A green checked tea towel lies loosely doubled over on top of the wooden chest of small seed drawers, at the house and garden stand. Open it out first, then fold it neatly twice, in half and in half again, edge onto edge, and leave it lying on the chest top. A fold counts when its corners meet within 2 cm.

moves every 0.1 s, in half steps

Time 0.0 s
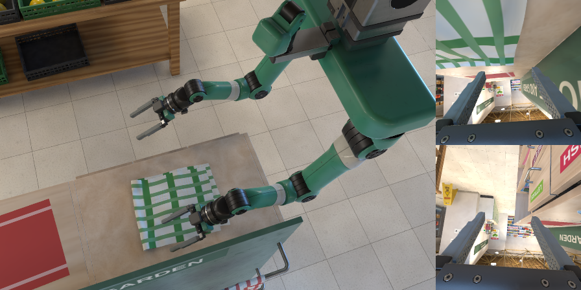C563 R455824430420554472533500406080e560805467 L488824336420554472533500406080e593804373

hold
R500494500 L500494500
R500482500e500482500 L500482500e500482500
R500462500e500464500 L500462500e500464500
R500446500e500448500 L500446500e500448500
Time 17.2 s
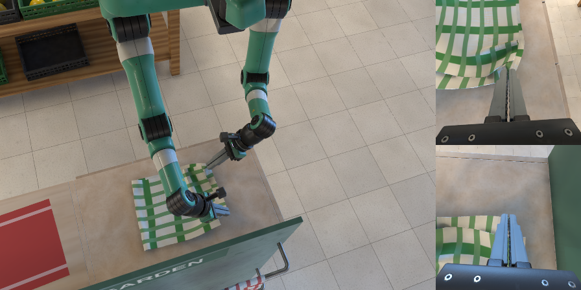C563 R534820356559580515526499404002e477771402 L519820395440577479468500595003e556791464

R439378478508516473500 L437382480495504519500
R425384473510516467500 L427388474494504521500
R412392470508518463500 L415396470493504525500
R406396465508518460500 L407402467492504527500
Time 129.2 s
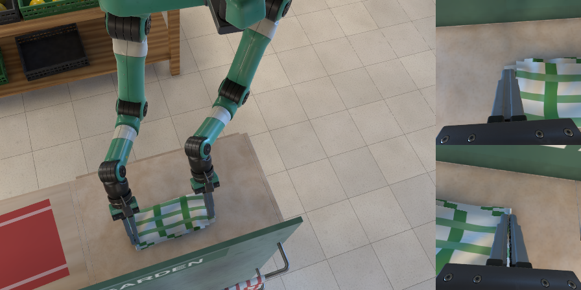C563 R464832333524576440407500463003e457789430 L523830355522581445407500463000e537781442

L499522504
L500518500
L500512500
L498508499500500500514
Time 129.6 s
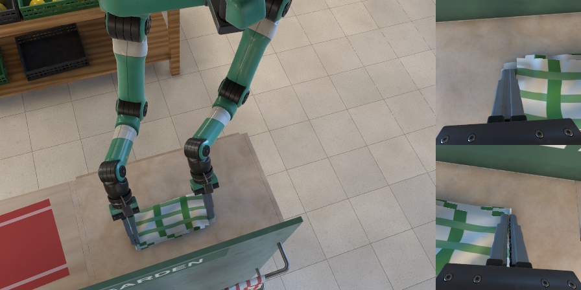C563 R464832333524576440407500463003e457789430 L523833356522581445407500463000e537781443

L497504498
L494502498500500500526
L490500497
L488500496500500500519
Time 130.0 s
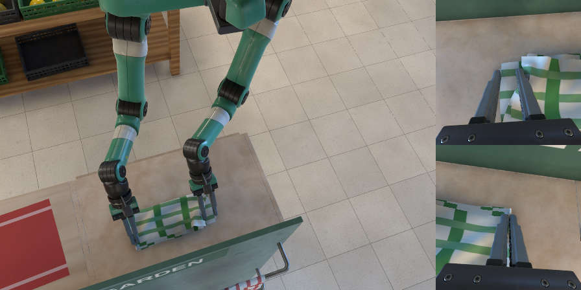C563 R464832333524576440407500463003e457789430 L522833355522581445407500463033e536780442

L485500493
L485500493
L486500495
L490500497
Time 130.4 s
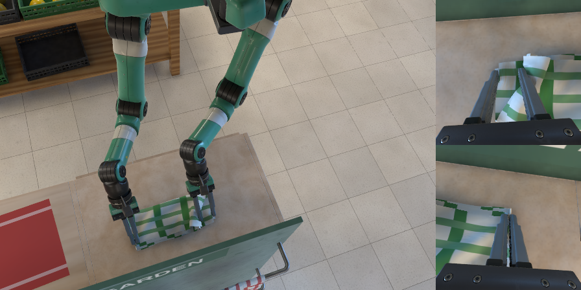C563 R464832333524576439407500463003e457789430 L519833354522581445407500463034e535779441

L494500498
hold
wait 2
L498498499502500501509
L497498498500500503517
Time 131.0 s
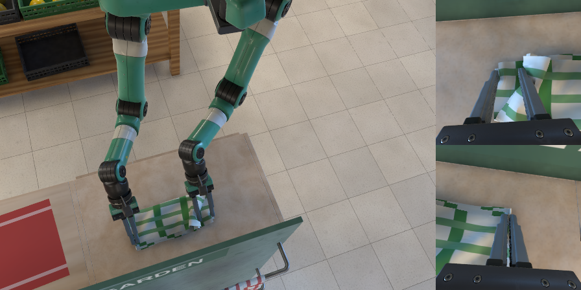C563 R464832333524576440407500463003e457789430 L519833354522581445407500463034e534779440

L494498495
L491500495
L491500495
L492500497
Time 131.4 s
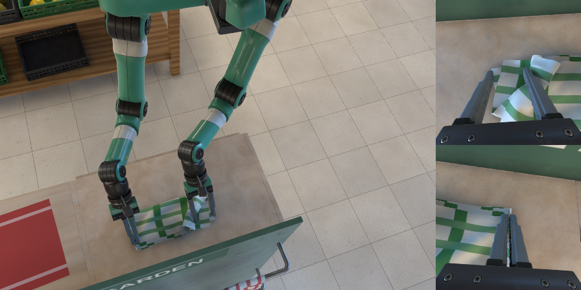C563 R464832333524576439407500463003e457789430 L517833353521581445407499463051e534778439

hold
hold
hold
hold
L500502500501500498500
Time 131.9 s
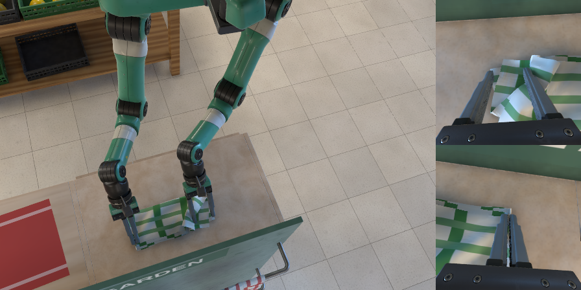C563 R464832333524576440407500463003e457789430 L517833353521581445407499463051e533778439

L499504502
L503504502
L511504506
L520502507
